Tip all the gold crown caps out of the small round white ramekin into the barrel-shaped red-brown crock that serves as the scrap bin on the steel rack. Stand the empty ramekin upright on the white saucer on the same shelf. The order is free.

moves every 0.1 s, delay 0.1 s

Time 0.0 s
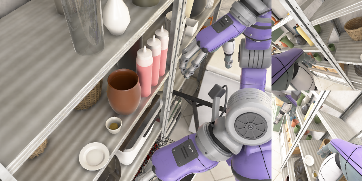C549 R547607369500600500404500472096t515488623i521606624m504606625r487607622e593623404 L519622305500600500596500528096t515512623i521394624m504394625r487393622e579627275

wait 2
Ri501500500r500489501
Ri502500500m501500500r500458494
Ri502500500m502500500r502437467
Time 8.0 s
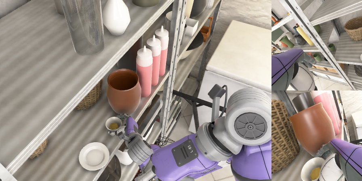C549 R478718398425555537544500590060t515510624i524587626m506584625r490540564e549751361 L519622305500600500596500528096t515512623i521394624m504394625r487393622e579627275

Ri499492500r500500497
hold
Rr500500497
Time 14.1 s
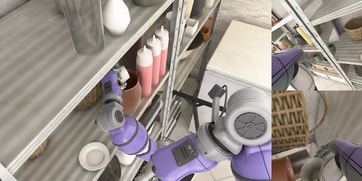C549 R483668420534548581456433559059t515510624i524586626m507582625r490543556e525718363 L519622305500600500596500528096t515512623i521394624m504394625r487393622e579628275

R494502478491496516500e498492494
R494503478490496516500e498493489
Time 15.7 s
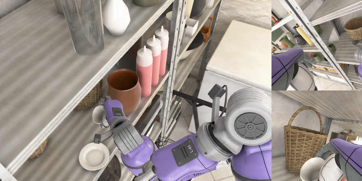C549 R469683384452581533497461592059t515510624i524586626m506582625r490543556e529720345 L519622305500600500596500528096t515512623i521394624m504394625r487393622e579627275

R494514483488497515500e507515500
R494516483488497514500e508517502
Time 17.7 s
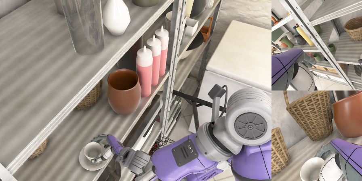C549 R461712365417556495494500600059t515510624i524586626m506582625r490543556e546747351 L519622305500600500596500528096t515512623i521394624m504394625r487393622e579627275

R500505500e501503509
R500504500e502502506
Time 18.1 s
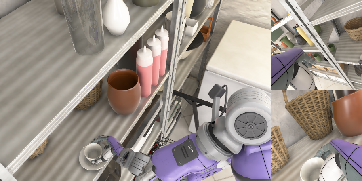C549 R461715365417556495494500600059t515510624i524586626m506582625r490543556e547749354 L519622305500600500596500528096t515512623i521394624m504394625r487393622e579627275

R500505500
R500505500t502514499i498494500e502502505
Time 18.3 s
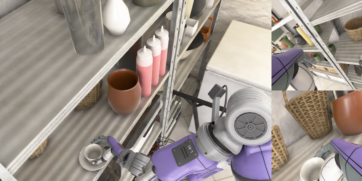C549 R461715365417556495494500600059t515510624i524586626m506582625r490543556e547749354 L519622305500600500596500528096t515512623i521394624m504394625r487393622e579627275

R500505500e501502509
R500504500e500502510
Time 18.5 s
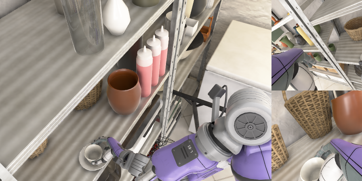C549 R461716365417556495494500600059t516510624i523586626m506582625r490543556e548750356 L519622305500600500596500528096t515512623i521394624m504394625r487393622e579627275

R500505500e500502508
R500499500e500499496
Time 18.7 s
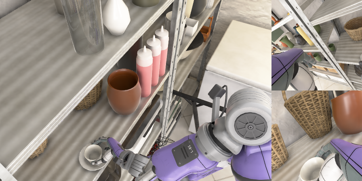C549 R461717365417555495494499600059t517510624i523585626m507582625r490543556e547750358 L519622305500600500596500528096t515512623i521394624m504394625r487393622e579627275

hold
Rt498514499i500494500m500494499
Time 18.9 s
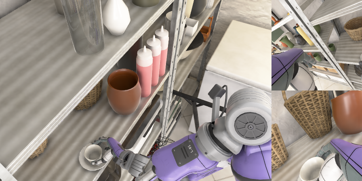C549 R461716365417556495494500600059t517510624i522585626m506582625r490543556e548749356 L519622305500600500596500528096t515512623i521394624m504394625r487393622e579627275

L500500500
hold
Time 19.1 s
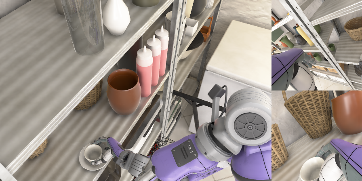C549 R461717365417556495494500600058t515510624i523585626m506582625r490543556e548750356 L519622305500600500596500528096t515512623i521394624m504394625r487393622e579627275

hold
Rt500507500i500497500m500497500
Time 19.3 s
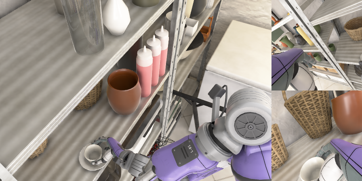C549 R461716365417556495494500600059t515510624i523585626m506582625r490543556e548750356 L519622305500600500596500528096t515512623i521394624m504394625r487393622e579627275

Rt501500500i499500500m500499500
Rt500499500i500501500m500501500
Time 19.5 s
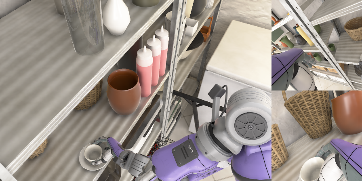C549 R461716365417556495494500600061t515509625i522586626m506583625r490543556e548750356 L519622305500600500596500528096t515512623i521394624m504394625r487393622e579627275

Rt500499500i500502500m500502500
Rt500498500i500503500m500503500
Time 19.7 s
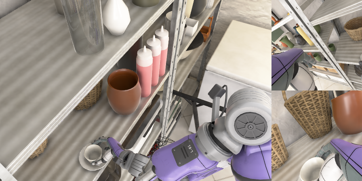C549 R461716365417556495494500600062t515508624i523587626m506584625r490543556e548750356 L519622305500600500596500528096t515512623i521394624m504394625r487393622e579627275

Rt500498500i500503500m500503500
Rt500492500i500508500m500509500r500499504
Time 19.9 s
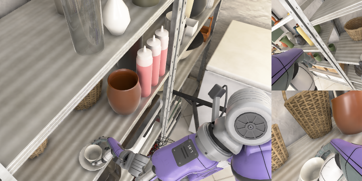C549 R461716365417556495494500600065t515507625i523589626m506585625r490543556e548750356 L519622305500600500596500528096t515512623i521394624m504394625r487393622e579627275

Rt500491500i501508500m500510500r500498506
Ri501505500r500497507
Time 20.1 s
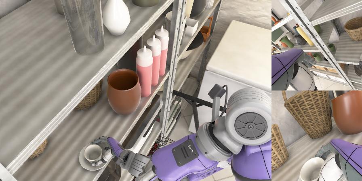C549 R461716365417556495494500600077t515501625i523595626m506592626r490542559e548750356 L519622305500600500596500528096t515512623i521394624m504394625r487393622e579627275

Ri501500500r500499505
R501499500r500500504
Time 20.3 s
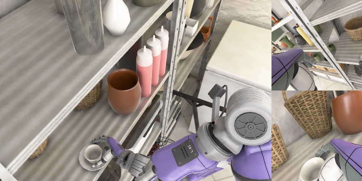C549 R461716365417556495494500600082t515498624i524595626m507595625r490540564e548750356 L519622305500600500596500528096t515512623i521394624m504394625r487393622e579627275

R503496500
R507491500
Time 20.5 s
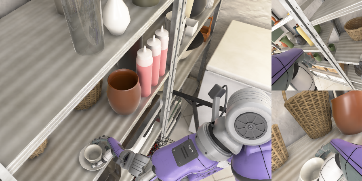C549 R462715365417556495494500600082t515498624i524595626m507595625r490541565e547749356 L519622305500600500596500528096t515512623i521394624m504394625r487393622e579627275

R512486501
R519481501500499501500t500494500i500507500m500506500
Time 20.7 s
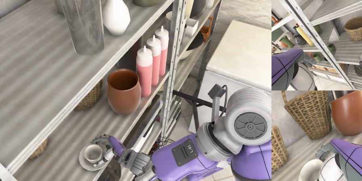C549 R464713365417556495494500600082t515498624i524595626m507595625r490541566e547749355 L519622305500600500596500528096t515512623i521394624m504394625r487393622e579627275

R525477501501499502500t500490499i500509500m500511500
R530476502502498504500i500508499
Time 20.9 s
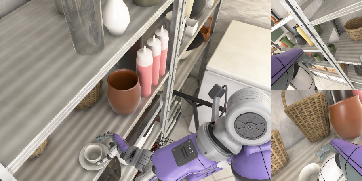C549 R470708365416554494493499600094t515492624i524602626m507601626r490541566e546748355 L519622305500600500596500528096t515512623i521394624m504394625r487393622e579627275

R532477502503497505500i500504499e502503507
R532479502503497506500e502503509
